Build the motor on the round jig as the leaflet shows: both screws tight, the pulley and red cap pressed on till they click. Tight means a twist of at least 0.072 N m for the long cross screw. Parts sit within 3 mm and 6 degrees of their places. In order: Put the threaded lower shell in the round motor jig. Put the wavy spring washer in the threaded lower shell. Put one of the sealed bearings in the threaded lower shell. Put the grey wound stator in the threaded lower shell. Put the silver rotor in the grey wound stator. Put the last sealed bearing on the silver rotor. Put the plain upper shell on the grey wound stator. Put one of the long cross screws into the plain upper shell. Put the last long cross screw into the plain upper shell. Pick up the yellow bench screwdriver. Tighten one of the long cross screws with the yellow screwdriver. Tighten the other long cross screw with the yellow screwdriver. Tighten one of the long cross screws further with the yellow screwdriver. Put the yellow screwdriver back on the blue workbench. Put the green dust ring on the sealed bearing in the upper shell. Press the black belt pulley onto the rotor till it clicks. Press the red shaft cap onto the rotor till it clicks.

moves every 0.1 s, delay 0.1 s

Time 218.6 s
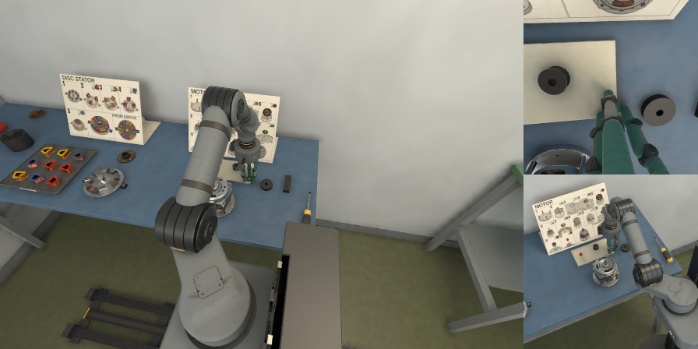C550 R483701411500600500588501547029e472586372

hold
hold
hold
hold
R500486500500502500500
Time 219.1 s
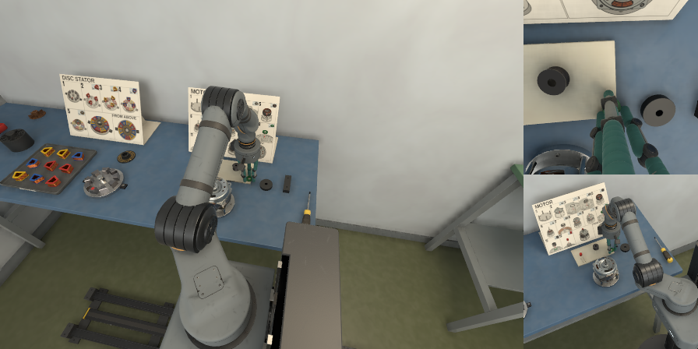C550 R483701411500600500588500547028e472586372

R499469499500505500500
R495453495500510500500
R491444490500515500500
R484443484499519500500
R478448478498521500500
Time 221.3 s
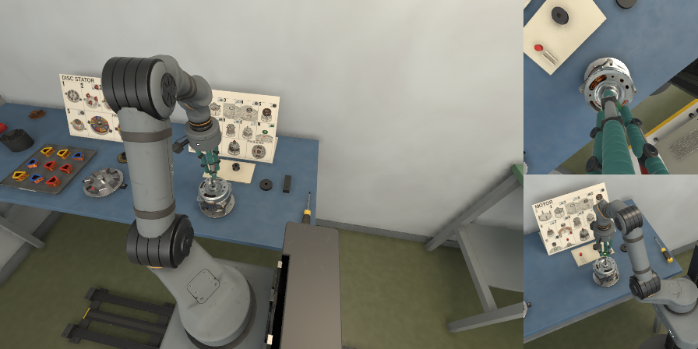C550 R453657383500600500598500481028e447552333

R495506494
R491512490
R493515493
R498515498
R500518500
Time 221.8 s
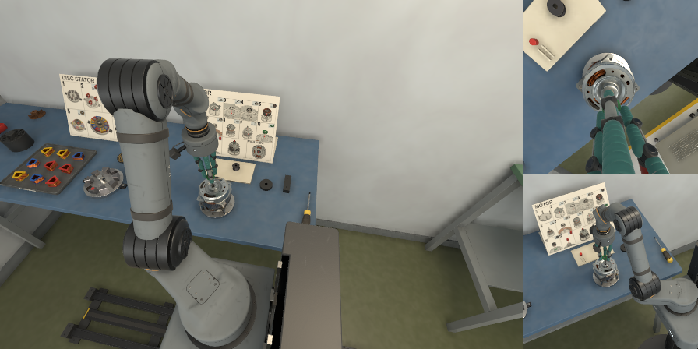C550 R451662380500600500598500481028e446553333

R500520500
R500518499
R500512500
R500505500
hold
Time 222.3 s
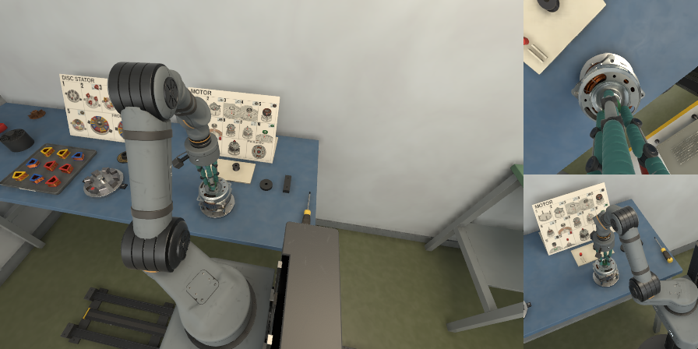C550 R451671380500600500598500481028e446556338

hold
R500504500
R500507500
hold
hold
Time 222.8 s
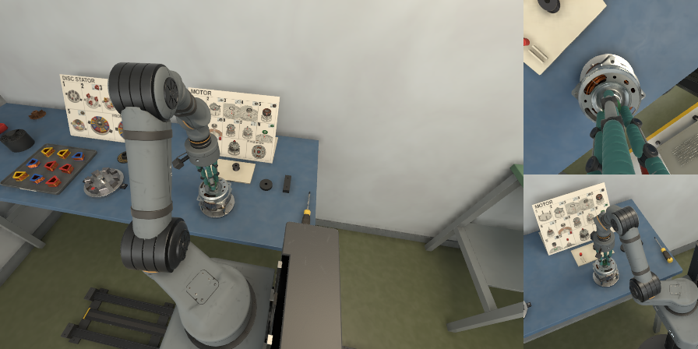C550 R450671381500600501598500481028e445557339

hold
R499504500
R500501500
R501500500
hold
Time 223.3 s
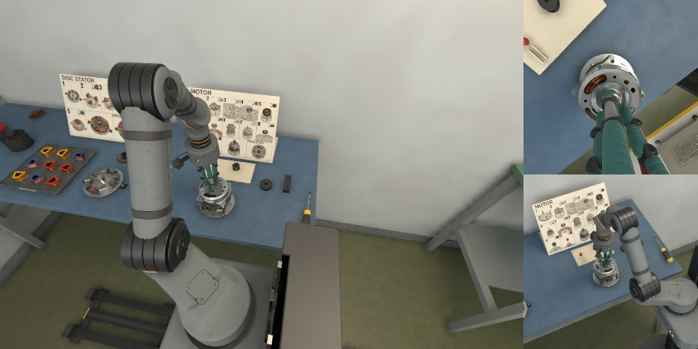C550 R451671380500600500598500481028e446556338

R501503500
R500504500
R500503500
hold
hold
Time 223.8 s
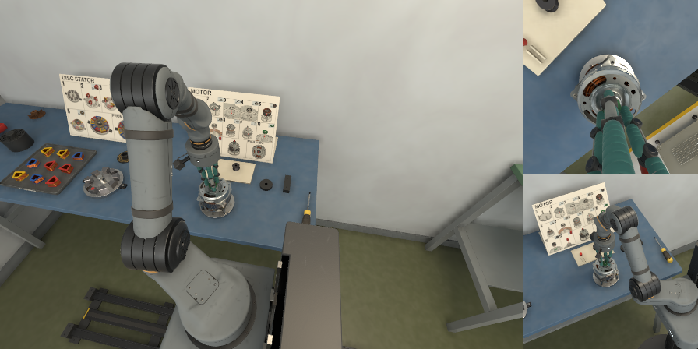C550 R451672380500600500598500481028e446557339

hold
R500502500
R500503500
hold
R500501500
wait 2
R499501500500501500514
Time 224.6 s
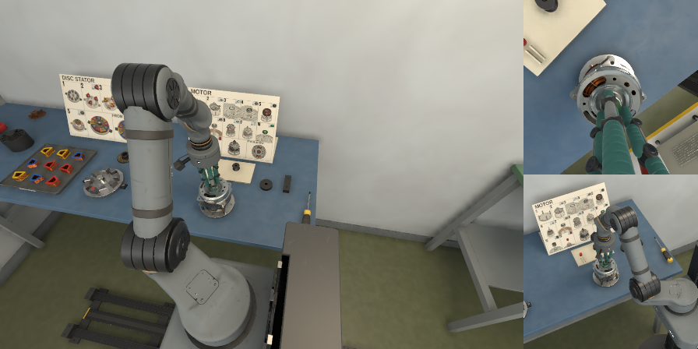C550 R451673380500600500598500481028e446557339

R499501500500500500509
hold
R500501500
hold
hold
R500490500
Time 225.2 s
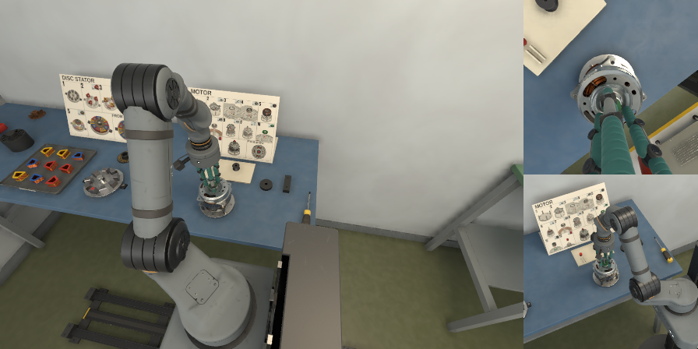C550 R451673380500600500598500481037e446557339

R500479500
R501470500
R502468503
R506478516500501500500
R510492531499501500509
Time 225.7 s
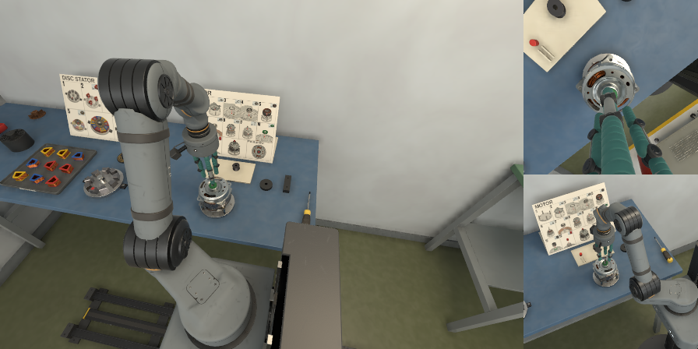C550 R451660382500600501598500481037e446553333

R514506543
R517516549500501500500
R517521549
R516524548501501500500
R515528546
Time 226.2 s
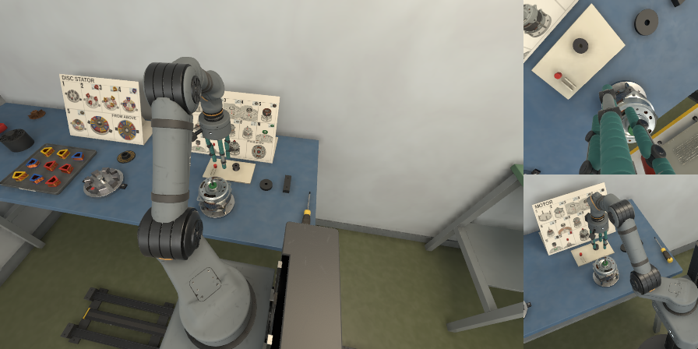C550 R460665405500600499598500480046e452563352

R514532544502501501500
R513536539
R511537532502501500500
R507533522
R503526512
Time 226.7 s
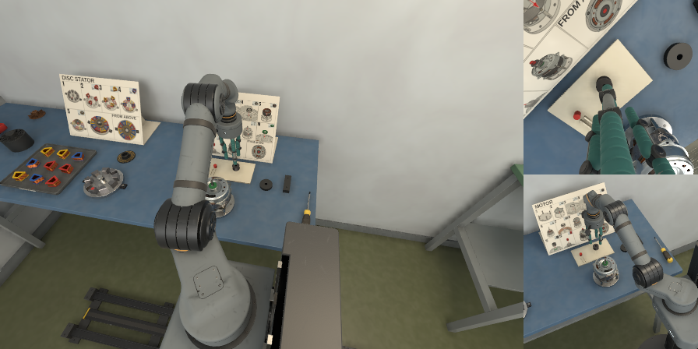C550 R467683425500600498597500478046e460584372

R501515505
hold
hold
R500509500
R501518500
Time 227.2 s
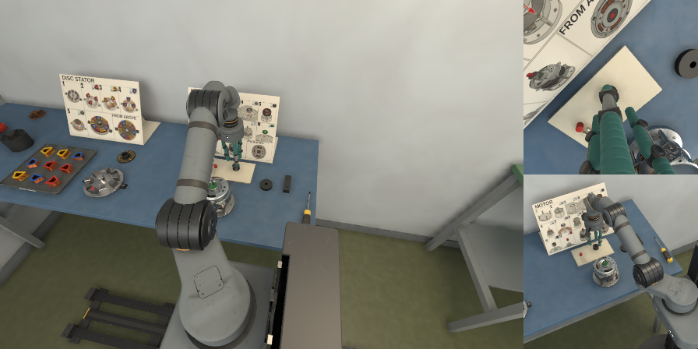C550 R468689427500600500597500478046e461589375

R501522500
R500520500
R500516500
R500512500
R500506501
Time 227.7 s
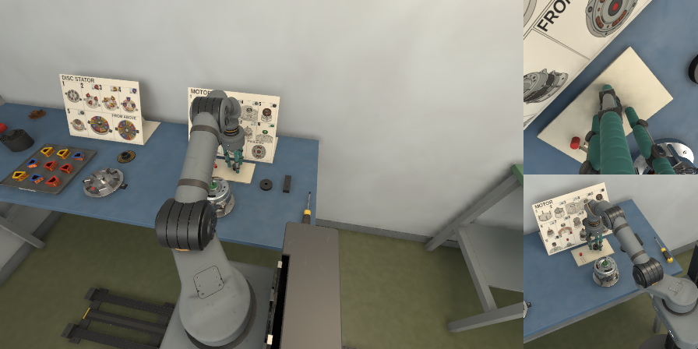C550 R468699427500600500597500478046e462596377

hold
R500500500
R500500500501500500469
R500500500
hold
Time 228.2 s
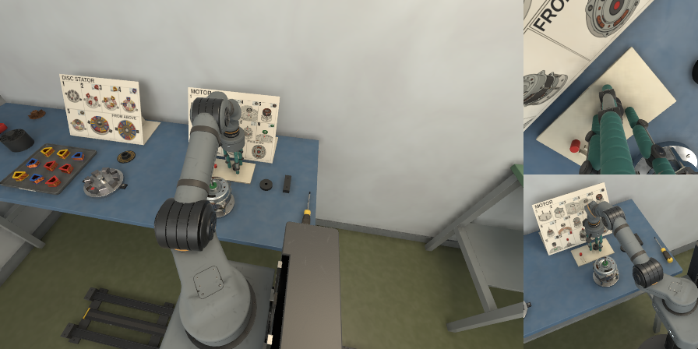C550 R468700427500600501597500478045e461596377

hold
hold
hold
hold
hold
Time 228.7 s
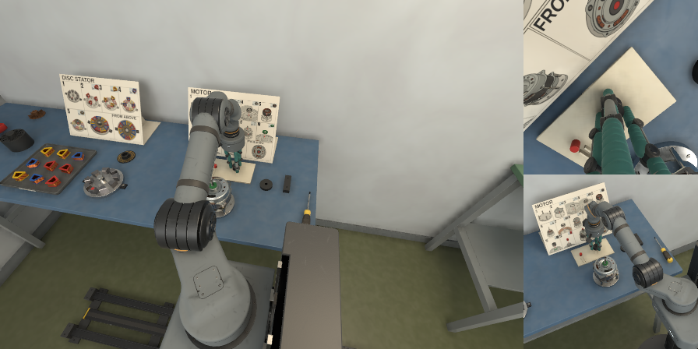C550 R468700427500600501597500478032e461596377

hold
hold
R500487499
R500472498
R498458495
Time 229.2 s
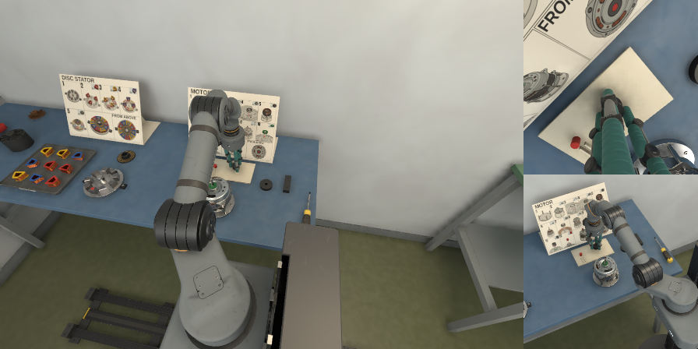C550 R468697427500600501597500478032e461595376

R496450490
R494449483499499500500
R492451476
R489457468499499500500
R486462461499499500500
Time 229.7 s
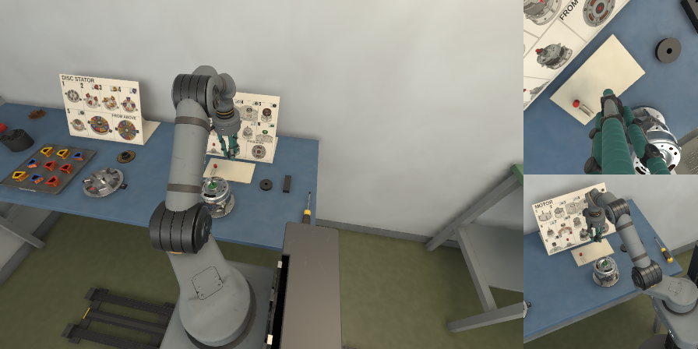C550 R465671418500600502598501479032e459575365

R484470455
R484477451499499499500
R484485451
R484490453498499500500
R487495462
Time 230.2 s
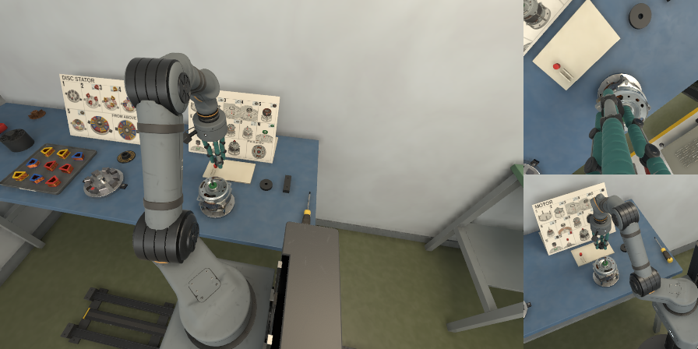C550 R456658394500600503598501480032e450557343

R490498473
R495499486
hold
R500500500
hold
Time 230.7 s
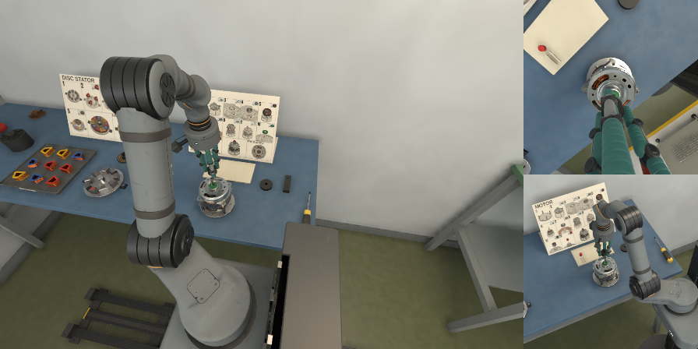C550 R452657383500600501598500481032e447552333

R499500499
R497504494
R495508490
R496510491
R498510495
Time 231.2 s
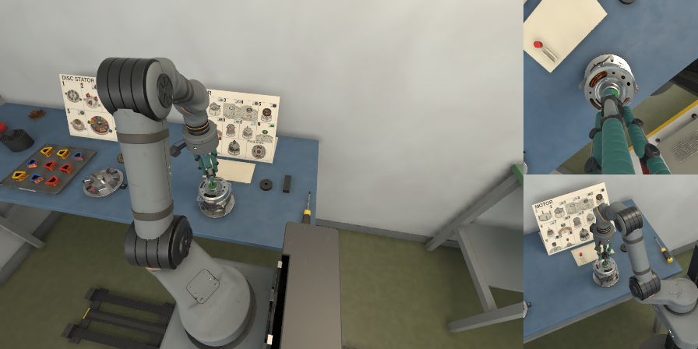C550 R451659381500600501598501481032e446552332

R499509499
R500508500
hold
R500501499
hold
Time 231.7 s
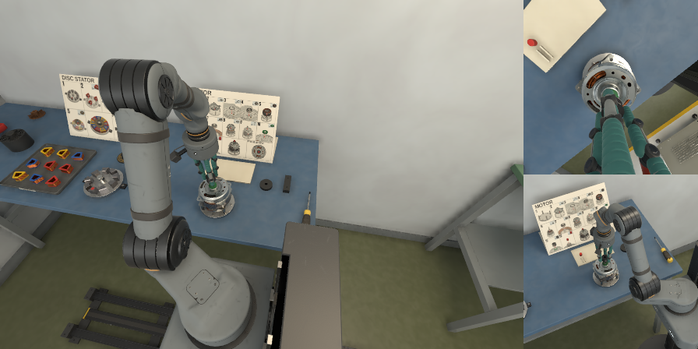C550 R451663380500600501598500481032e446553333

R500500500
R500501501
R500507500
R500513500
R500515500
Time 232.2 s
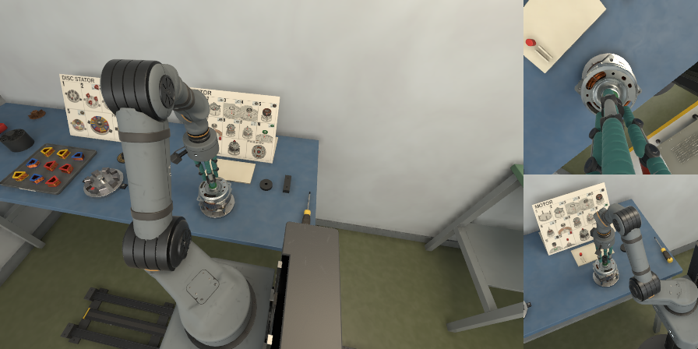C550 R451666380500600501598500481032e446554334

R500514500
R500511499
R500509499
R499507500
hold
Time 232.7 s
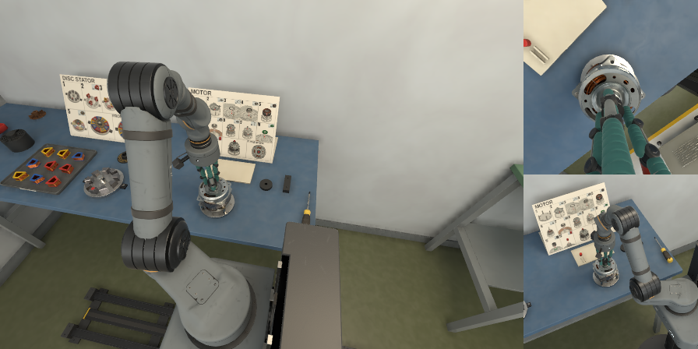C550 R451670381500600502598500481032e446556338

hold
R499503500
R499499500
hold
hold
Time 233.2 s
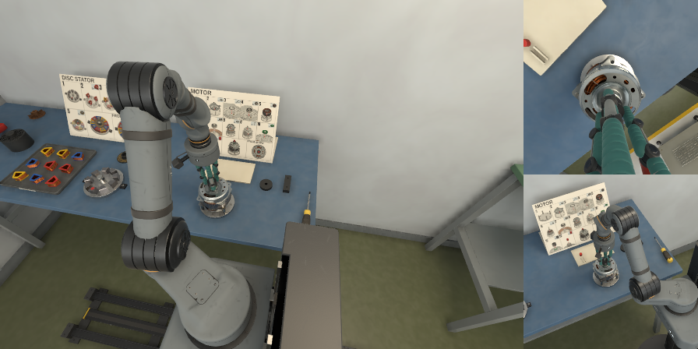C550 R451670380500600501598500481032e446556337

R500499499501499501515
R500499500500500501510
R500499500500500500500
hold
hold
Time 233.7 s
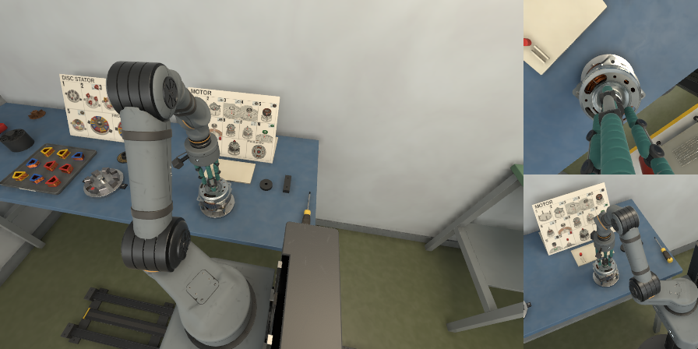C550 R451670380500600501598500481042e446556337

hold
R500491500
R500482501
R500476500
R500474502
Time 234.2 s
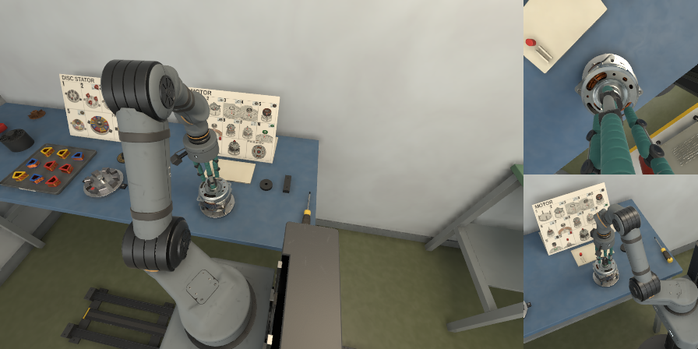C550 R451665380500600502598500481042e446554334

R498478514500498500500
R496488528499496500486
R493504542499493500500
R492517551499491500500
R491525553500489500500
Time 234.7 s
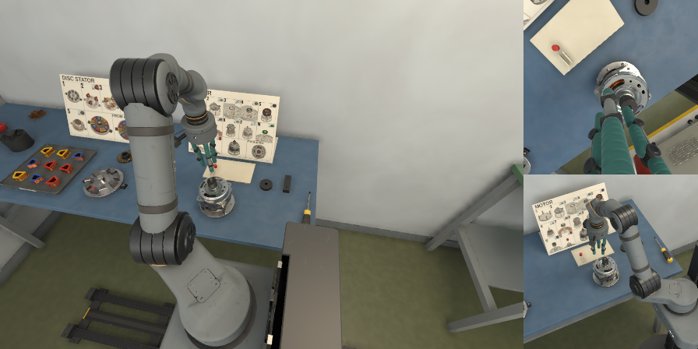C550 R449659394500600501599500489031e446555339

R492529551501488500500
R492533548501488501500
R493536546501488501500
R494539542502489501500
R494541536502491501500
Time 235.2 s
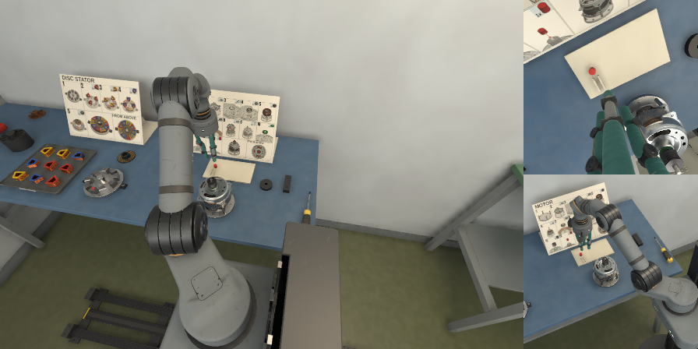C550 R445676420500600499599500511028e447576365

R496536524502494500500
R498528514502496500500
R499515506
R499505502
hold
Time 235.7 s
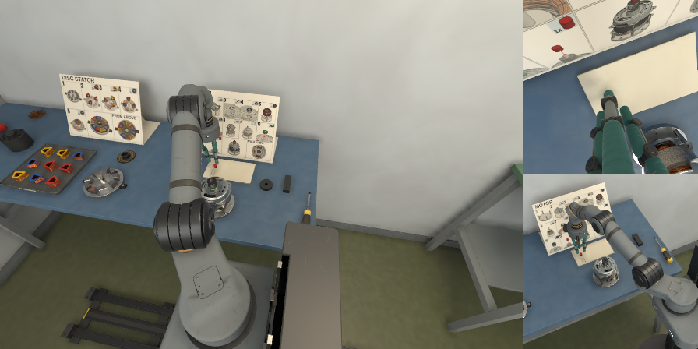C550 R444690430500600500598500519028e447594376

hold
R500513501
R500524501
R500525501
R499519501
